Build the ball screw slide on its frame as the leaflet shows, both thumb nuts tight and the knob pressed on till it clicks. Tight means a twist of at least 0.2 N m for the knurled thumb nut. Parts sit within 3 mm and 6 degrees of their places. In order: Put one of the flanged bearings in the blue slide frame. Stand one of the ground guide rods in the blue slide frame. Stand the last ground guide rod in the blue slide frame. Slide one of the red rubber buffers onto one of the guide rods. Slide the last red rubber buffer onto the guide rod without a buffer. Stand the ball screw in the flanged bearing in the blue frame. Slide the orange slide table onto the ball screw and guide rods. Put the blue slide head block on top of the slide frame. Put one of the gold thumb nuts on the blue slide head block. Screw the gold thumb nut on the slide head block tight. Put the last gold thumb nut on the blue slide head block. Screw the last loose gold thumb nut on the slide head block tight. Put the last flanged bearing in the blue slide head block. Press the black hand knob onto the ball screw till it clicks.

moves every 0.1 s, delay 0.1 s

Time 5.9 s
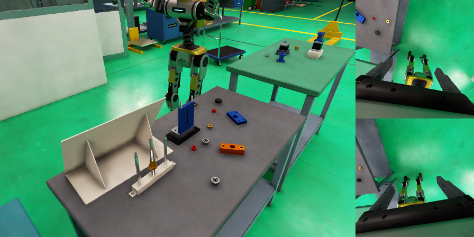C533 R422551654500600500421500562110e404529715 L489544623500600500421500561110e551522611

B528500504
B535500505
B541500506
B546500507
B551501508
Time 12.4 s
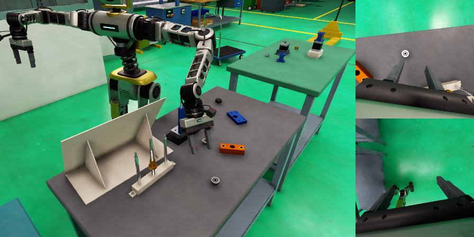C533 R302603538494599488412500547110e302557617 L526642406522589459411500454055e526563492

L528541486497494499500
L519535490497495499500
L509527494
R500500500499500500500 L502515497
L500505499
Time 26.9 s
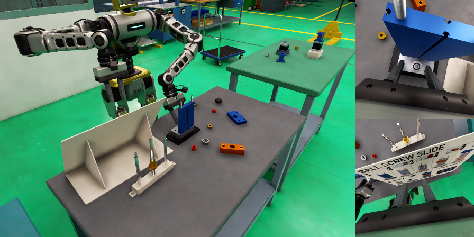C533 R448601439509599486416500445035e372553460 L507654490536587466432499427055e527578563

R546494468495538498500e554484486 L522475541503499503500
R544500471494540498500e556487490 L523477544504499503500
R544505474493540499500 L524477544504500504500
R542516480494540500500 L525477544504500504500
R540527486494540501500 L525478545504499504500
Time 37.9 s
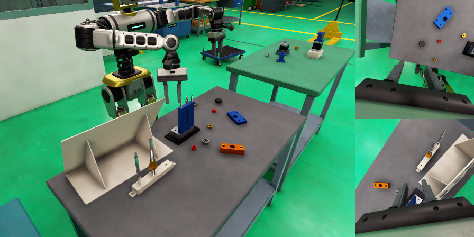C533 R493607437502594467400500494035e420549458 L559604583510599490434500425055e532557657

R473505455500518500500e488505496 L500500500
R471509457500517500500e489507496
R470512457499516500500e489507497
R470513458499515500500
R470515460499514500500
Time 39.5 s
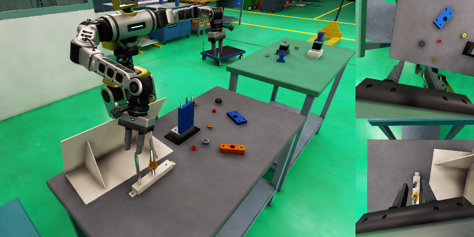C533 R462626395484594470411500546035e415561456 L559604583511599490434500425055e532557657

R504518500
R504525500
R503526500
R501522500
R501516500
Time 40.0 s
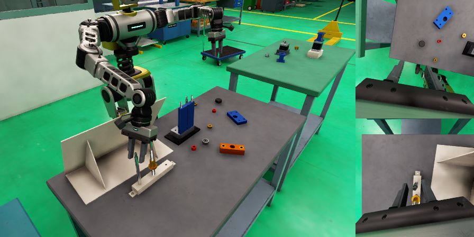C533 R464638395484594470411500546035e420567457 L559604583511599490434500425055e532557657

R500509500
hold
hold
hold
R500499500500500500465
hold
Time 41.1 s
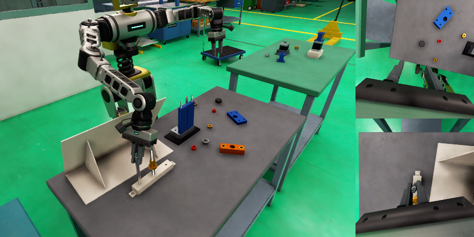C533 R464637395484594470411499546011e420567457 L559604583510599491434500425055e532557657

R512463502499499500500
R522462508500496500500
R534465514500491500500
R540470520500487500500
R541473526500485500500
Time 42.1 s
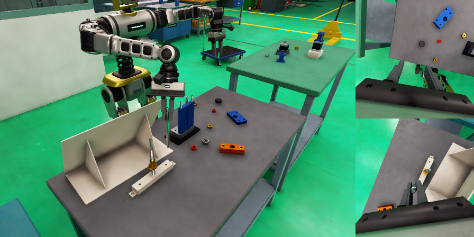C533 R492605420499594465400500504011e424550459 L559604583510599491434500425055e532557657

R507478545501481500500
R504481545501481500500
R502483545501482500500
R501485546500482500500
R500488547500481500500
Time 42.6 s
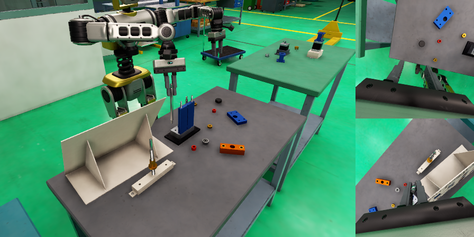C533 R495595445511594467405500470011e417543458 L559604583510599491434500425055e532557657

R499491547501481500500
R499494546501482500500
R500498547500482500500
R501501548500481500500
R503506549501481501500
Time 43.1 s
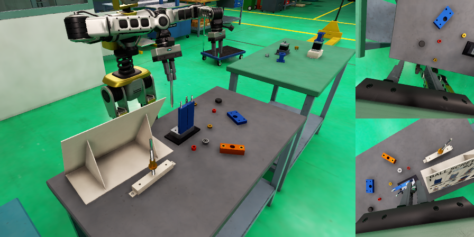C533 R495593470521594472421500439011e416541458 L559604583510599491434500425055e532557657

R506511550501481501500e516498505
R509516550500482500500
R512518551500482500500
R514522550501482500500
R516525546501483500500
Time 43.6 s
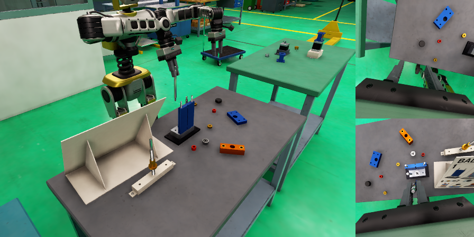C533 R500601497528594482446500416011e428543462 L559604583511599491434500425055e532557657

R516528543500484500500
R517530540500485500500
R516528535500488499500
R513521527501491499500
R508512517501495500500
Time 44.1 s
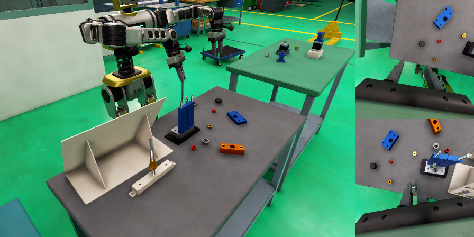C533 R508616517532594489468500405011e444551469 L559604583511599491434500425055e532557657

R504505507500498500500
R501501502
hold
hold
B500500496
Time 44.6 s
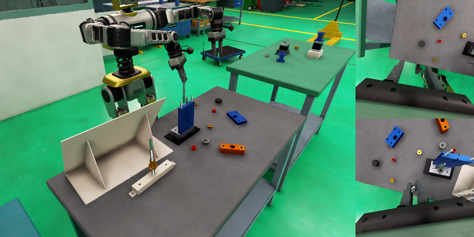C533 R509617518533594490470500405011e445552470 L559604583511599490434500425055e532557657

B500500485
B500500469
R499499499 L500500498 B500500454
B500500442
B500500434
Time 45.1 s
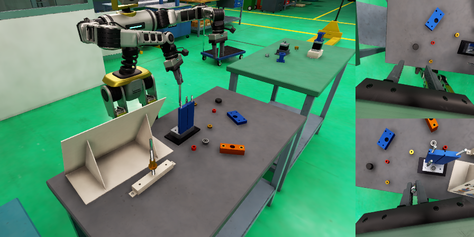C533 R501617508531594486458500409011e431551469 L558604566509599489425500434055e542557643

B500500429
R500500499 B500500430
B500500434
R500500500 B500500443
B500500455
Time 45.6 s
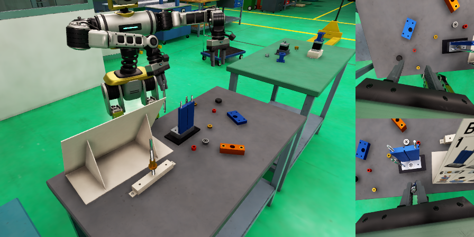C533 R481617492527594479437500423011e404552471 L551604534506599487411500455055e554557612

B500500469
L500500501 B500500485
R501499501 L501500502
hold
hold
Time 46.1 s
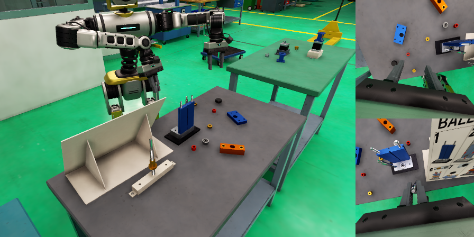C533 R477617489525594477432500426011e398551473 L549604527506599487409500460055e556557606

R500500500
hold
hold
hold
R500503500e500504500 L500504500e500504500
R500511500e500511500 L500511500e500511500
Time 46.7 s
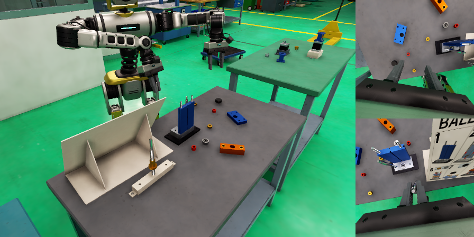C533 R477618489525594477432500426011e398552473 L549605527506599487408500460055e556557606

R500519500e500518500 L500519500e500518500
R500524500e500522500 L500524500e500521500
R500524500e500523500 L500525500e500522500
R500521500e500522500 L500521500e500522500
R500514500e499517500 L500515500e500520500
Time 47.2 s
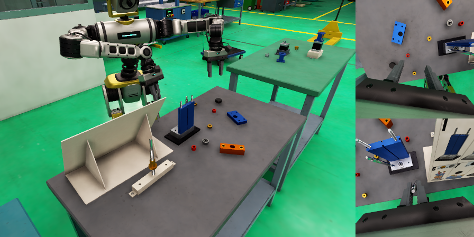C533 R477630489525594477432500426011e399563473 L549617527506599487408500460055e556568606

hold
hold
hold
hold
hold
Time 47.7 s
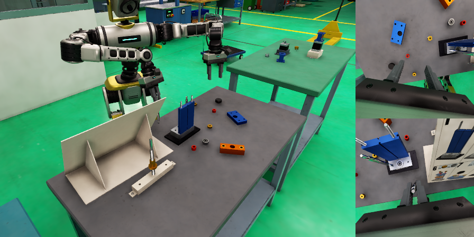C533 R477631489525594477432500426011e398565473 L549618527506599487408500460055e556571606

R510497495
R521494489
R531490483
R537489481
R537493480
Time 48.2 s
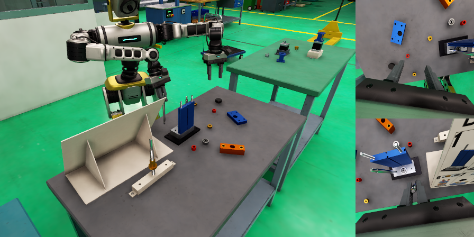C533 R489627483525594477432500426011e407565475 L549618527506599487408500460055e556571606

R533501482500500500500
R521510488
R509514494
R502511498
hold
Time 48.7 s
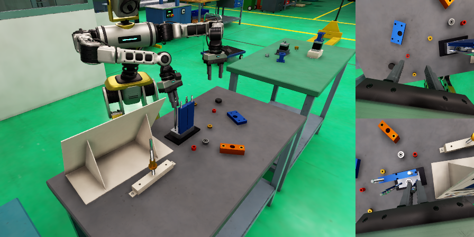C533 R498631477525594478432500426011e414569478 L549618527506599487408500460055e556571606

hold
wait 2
R499500499500500499500
R499503499
R499507500
hold
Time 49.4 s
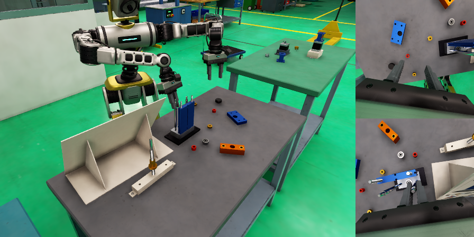C533 R498632477526594478432501426011e414570478 L549618527506599487408500460055e556571606

R500502501
hold
hold
R500506500
R500512500
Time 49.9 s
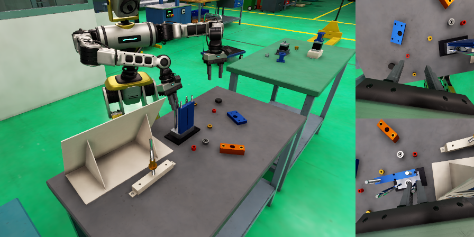C533 R498634477526594477432501426011e414571478 L549618527506599487408500460055e556571606

R499510500
hold
hold
hold
R500502500500500501534 L500500500500500500488
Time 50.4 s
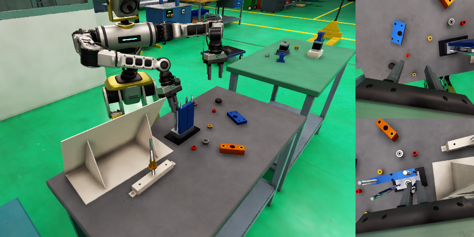C533 R498637477526594477432501426011e414572478 L549618527506599487408500460055e556571606

hold
R500501500
hold
R496497503 L501497496500495500500
R489494509 L502493489499487499500
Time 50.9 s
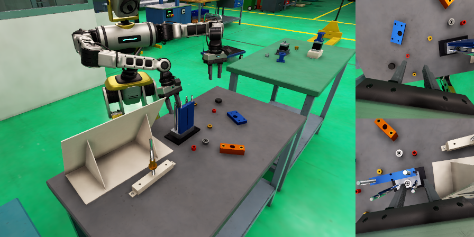C533 R497637478525594477432500426045e414572478 L549618527506599487410500457043e556571605

R479490510500501500500 L503489480498478498500
R468486506501502500500 L504486474497469498500
R459485500501504501500 L504487472497464497500
R452485495502505502500 L503489472497461496500
R448486491502505502500 L502494473498460496500
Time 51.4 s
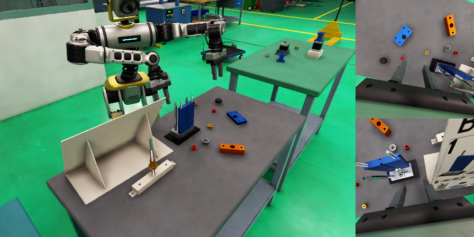C533 R480630480524594477429501430045e398566473 L551612514518598489447500415043e557566590

R446487488502505503500 L501500475498461496500e496488461
R446487487503505503500 L498506478498461496500
R448486487503506503500 L496511481499460495500
R449486486502506502500 L494515484500460495500
R448486486503507503500 L493516487500461496500
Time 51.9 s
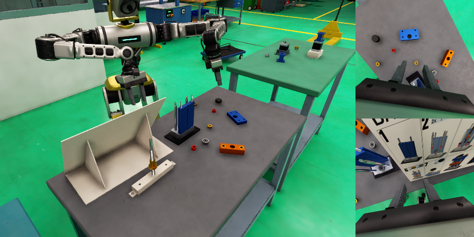C533 R452622473518596479422501437045e371562472 L550615503528596505517501401043e554563569

R448486486503507503500 L492516489501461496500
R449487488503506503500e453495515 L492517490502461496500
R449487488503506502500 L491517489502461496500
R449486488503507502500 L490516490502460497500
R448486488503507503500 L489516490503460497500
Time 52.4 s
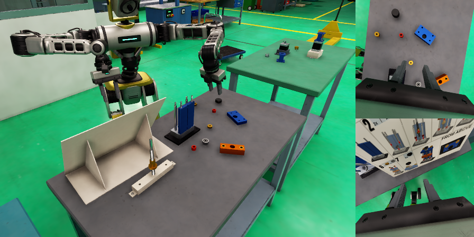C533 R424615466512598482415501447045e345561481 L545624497522593528579500438043e547566552

R449487487503506503500 L490516489504461498500
R449488486503506502500 L490516489504461498500
R450487486502506502500 L489515489504461499500
R450486487502505502500 L487515488504461499500
R449487487502504502500 L487515487504461500500
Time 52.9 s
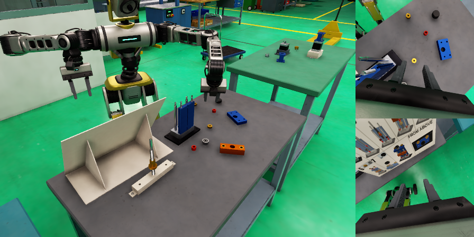C533 R397608460507599485410500456045e327565494 L539632491497590544600500507043e538574539

R454489488502504501500 L486515486504461501500
R465491490501503501500 L485514485503461501500
R479494494 L486514483503461501500
R491497497500501501500 L487514481503461502500
L486513480503461503500
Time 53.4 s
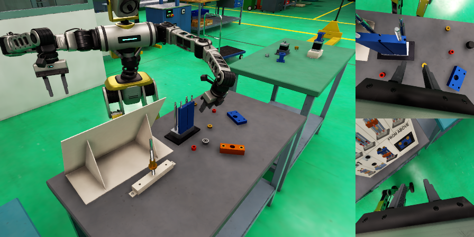C533 R381604455506599487408500460045e320569502 L531640482464586535570499572043e530582531

L487513479502461503500
L488513478501461504500
L488513477501461504500
L487514475501461504500
L488514473500460504500e520507523
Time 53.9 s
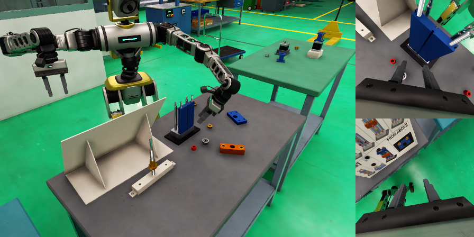C533 R381604455505599487408500461045e320568502 L524647470443582503505499600043e534588536

L489514473499461504500e519508523
L491514474498462504500e517508522
R500500500 L492516474498464504500
L492518475498466503500
L494520480498472502500
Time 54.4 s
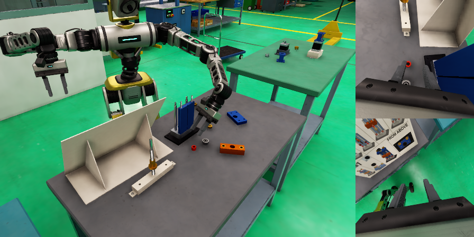C533 R381604455505599487408500461045e320569502 L519655456449578463440499580043e541592545

L497521488498481501500
L499516495498490500500
L499508499499496500500
hold
hold
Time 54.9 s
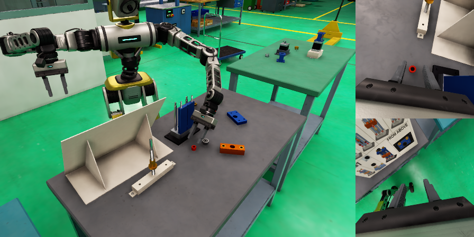C533 R381604455505599487408500461045e320569502 L518662453456577453426500567043e541595547

L501512500
L502523500
L501526501
L501520501
L500511501
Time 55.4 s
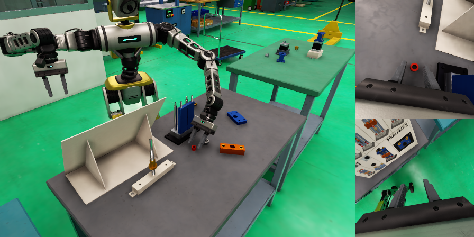C533 R381604455505599487408500461045e320569502 L518671453456576453426500568043e538601545

L500504500
hold
hold
L500499500500500500460
L500499500500500500460
L500500500500500500463
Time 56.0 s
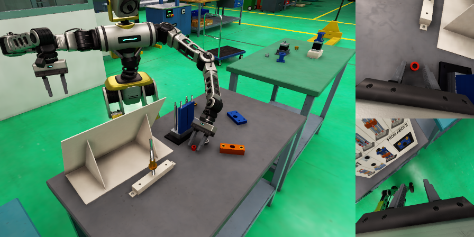C533 R381604455505599487408500461045e320569502 L518672453456576453426500568023e537601545

hold
L500498500
L501487502500503500500
L504474505500507500500
L510463513500515500500
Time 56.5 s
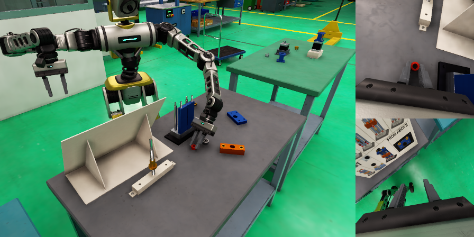C533 R381604455505599487408500461045e320569502 L518668453455577454428500570021e539598546

L514456522500524500500
L517453530500531500500
L516452534500535500500
L513453537501538500500
L510454539501540500500
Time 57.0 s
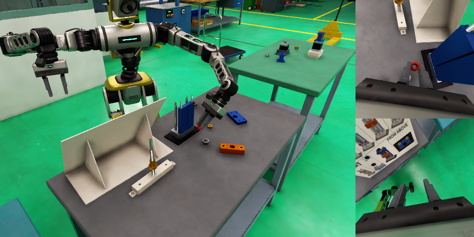C533 R381604455505599487408500461045e320569502 L526645467439577481471501596021e543587546

L506457541501540501500
L502460543501540501500
L497463545501540500500
L492466546500540500500
Re500501500 L484472546501540500500e508476511
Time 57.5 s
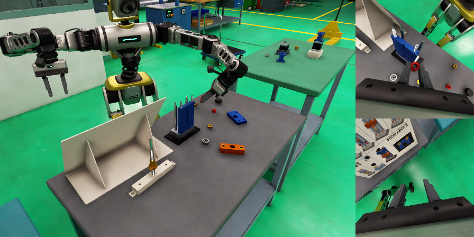C533 R381604455505599487408500461045e320569502 L527623490442577526541500591021e544577547

L478478545501540500500e506468510
L471487542501540500500e501465505
L465497539501539500500e496466501
L460507536501539500500e490471493
L458514534501538501500e487483486
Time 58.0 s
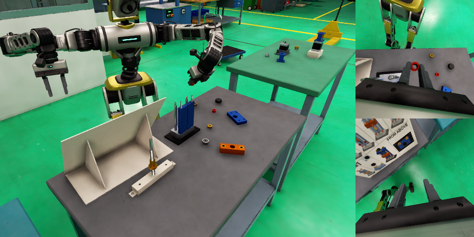C533 R381604455505599487408500461045e320569502 L513616512475577559591499540021e544560548

L458522532501536501500
L458527531500531500500
L458530529500522500500
L461530525500513501500
L469525520500506501500
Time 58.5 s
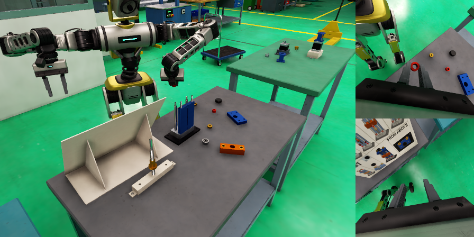C533 R381604455505599487408500461045e320569502 L491629529509576564599499487021e536563538

L479518515
L489509508
hold
hold
hold
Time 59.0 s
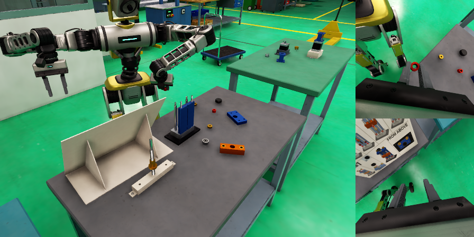C533 R381604455505599487408500461045e320569502 L483635534511576564599500484021e534566535

B500500504
B500500515
B500500531
R502500500 B500500547
B500500559
L501500501 B500500567
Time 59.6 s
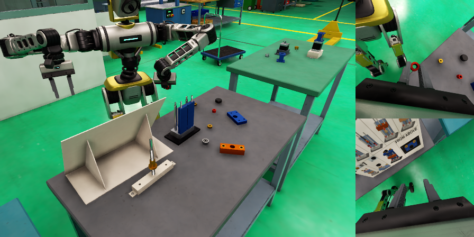C533 R395604451507599488413500451045e331569488 L488635540504576564600500495021e539566549

B500500570
B500500570
B500500564
B500500555
B500500542
